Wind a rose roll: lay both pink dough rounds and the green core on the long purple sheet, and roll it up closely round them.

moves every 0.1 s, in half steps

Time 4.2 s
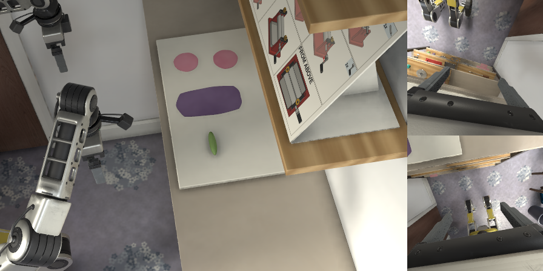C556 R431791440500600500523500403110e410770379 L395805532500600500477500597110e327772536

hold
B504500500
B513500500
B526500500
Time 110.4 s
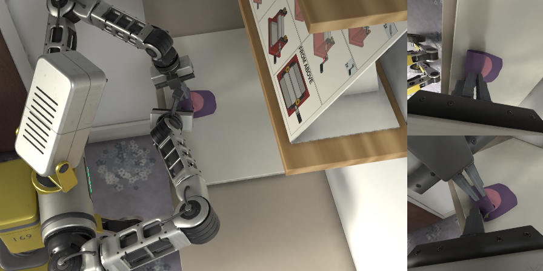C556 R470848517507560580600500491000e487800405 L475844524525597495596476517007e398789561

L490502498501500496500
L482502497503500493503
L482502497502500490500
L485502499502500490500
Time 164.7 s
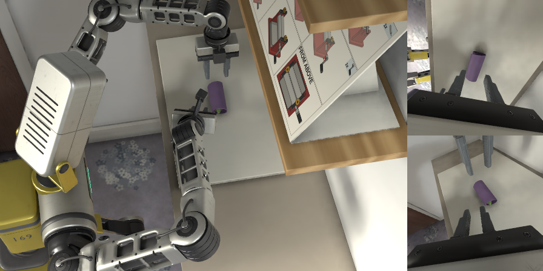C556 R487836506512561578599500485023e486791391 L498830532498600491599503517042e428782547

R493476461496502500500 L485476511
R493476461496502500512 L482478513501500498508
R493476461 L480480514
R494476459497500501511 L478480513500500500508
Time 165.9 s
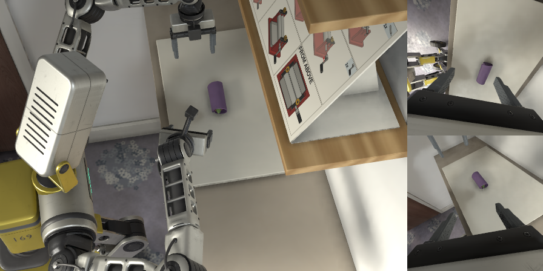C556 R482821478513566574598500482090e480785365 L483817541501600491599500517089e413781553

R497488469497500501500 L479490509
hold
hold
hold
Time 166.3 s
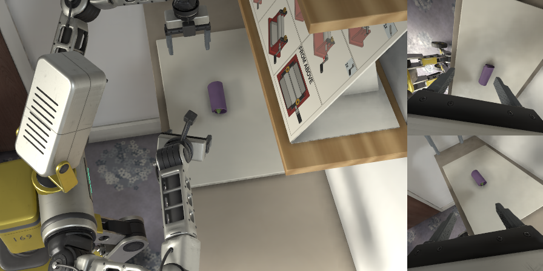C556 R481819474513567573598500482090e478785361 L480816543501600491599501517089e410781554

L500500500
R500500500
hold
hold
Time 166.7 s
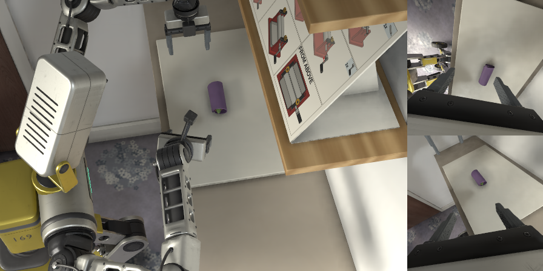C556 R481819474513567573598501482090e478785361 L480816543501600491599501517089e410781554

hold
hold
hold
hold
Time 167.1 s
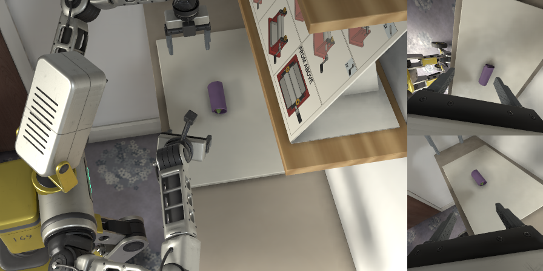C556 R481819474513567573598501482090e478785361 L480816543501600491599501517089e410781554

done
